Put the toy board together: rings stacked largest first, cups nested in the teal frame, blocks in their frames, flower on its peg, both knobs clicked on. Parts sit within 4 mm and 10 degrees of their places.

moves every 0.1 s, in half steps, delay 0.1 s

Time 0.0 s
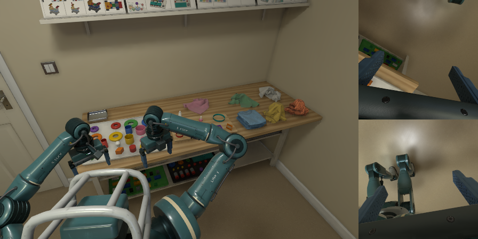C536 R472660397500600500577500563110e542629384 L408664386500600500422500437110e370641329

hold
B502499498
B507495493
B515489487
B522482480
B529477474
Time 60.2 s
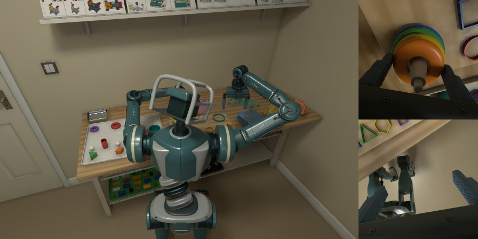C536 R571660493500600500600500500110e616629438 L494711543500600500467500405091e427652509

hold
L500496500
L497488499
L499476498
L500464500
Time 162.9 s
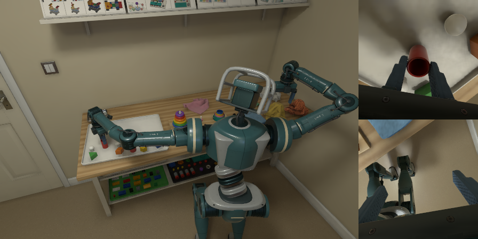C536 R641660507500600500600500500110e687628452 L374717488500600500563500422036e431670440

L500500500500500500496
L500500500500500500505
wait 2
L500490500
L500478500
L502466499
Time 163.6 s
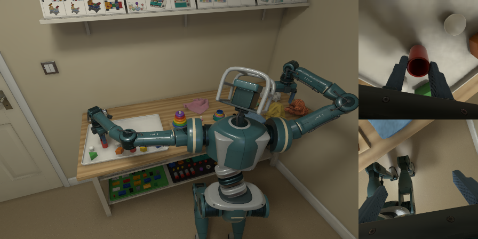C536 R641660507500600500600500500110e687628452 L374715488500600500563500422035e431670440

L502454496
L499438498
L498432501
L500450504
L501472502
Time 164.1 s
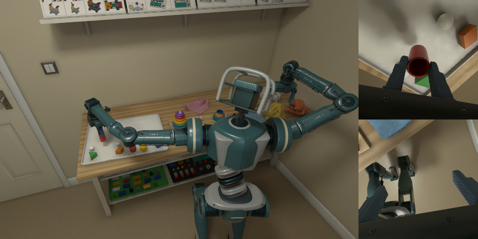C536 R641660507500600500600500500110e687628452 L374700488500600501563500422035e430669445

L503484501
L504486502
L505484504
L504484502
L502486503
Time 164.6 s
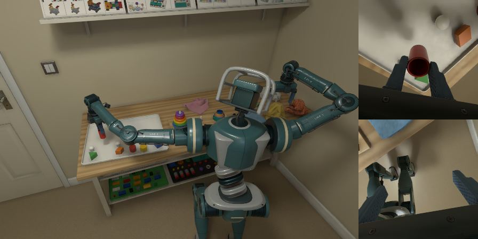C536 R641660507500600500600500500110e687628452 L375696489500600500563500422035e430669447

L503486501
L503484501
L503484501
Re500502500 L506484506e502488499
L521478516e502478492
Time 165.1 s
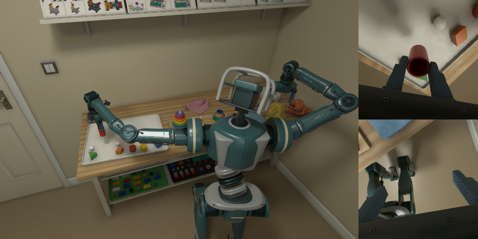C536 R641660507500600500600500500110e687628452 L375692489500600501563500422035e430668448

Re501500502 L536470528e503470485
L549466539e504466486
L562480548e506470485
L570494555e506472485
L574500557e506472490
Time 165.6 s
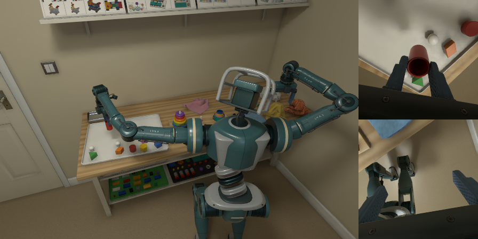C536 R641661507500600500600500500110e687629452 L389687500499600500563500422035e431661445

L575500556e507464496
L575498556e509458504
L575496559e513450511
L576496561e517438518
L577500560e518444524
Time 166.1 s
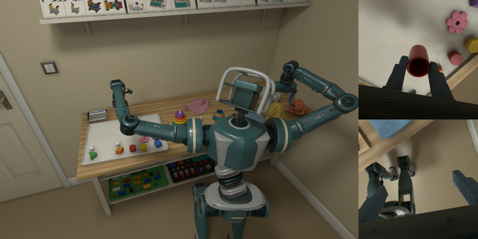C536 R641660507500600500600500500110e687629452 L409686515500600500563500422035e434648447

L577500560
L576500561
L574498557
L573496553
L573494553
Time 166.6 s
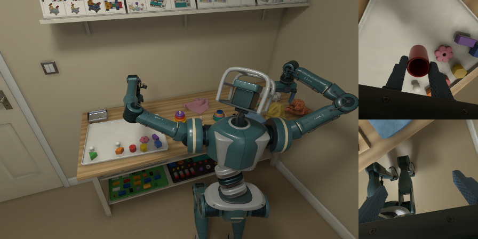C536 R641660507500600500600500500110e687629452 L429686531500600500563500422035e439638457

L573494555
L570496555
L569496553e528478549
L570496555
L572498558
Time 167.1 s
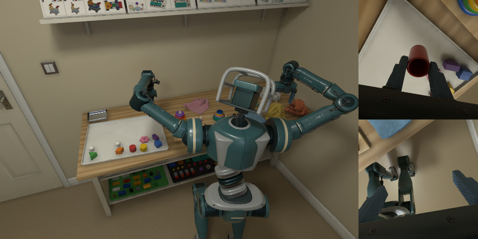C536 R641660507500600500600500500110e687629452 L448685546500600500563500422035e446630471

L573500560
L570504559
L571502556
L573498553e533508555
L577496546e522520552
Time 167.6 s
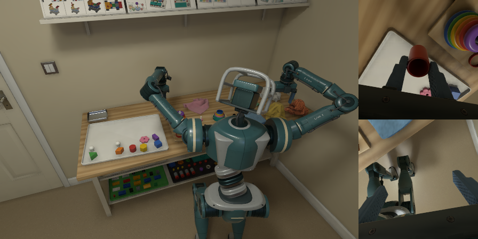C536 R641660507500600500600500500110e687629452 L468685561500600500563500422035e458627487

L576500542e524522551
L583500538e534512548
L587500531e535512542
L588502521e535508538
L584504514e532508532
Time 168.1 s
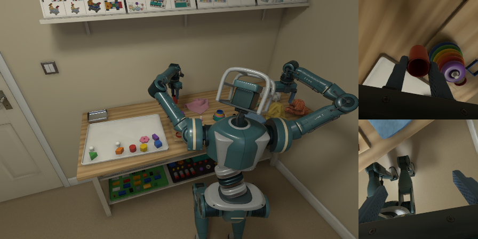C536 R641660507500600500600500500110e687629452 L490685570500600500563500422035e466631499

L587504508e521522534
L588504501e511548540
L582504495500500500500e504570544
L567502492e502572540
L535498494502500499500e501546522
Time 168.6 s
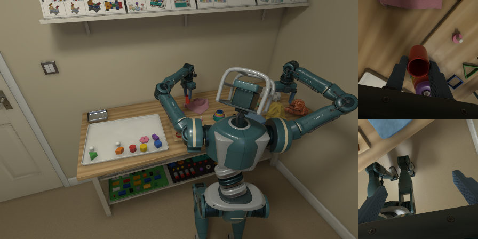C536 R641660507500600500600500500110e687629452 L512686571499600500563501422035e470644510

L512498498
hold
hold
hold
B500499500
B501496500
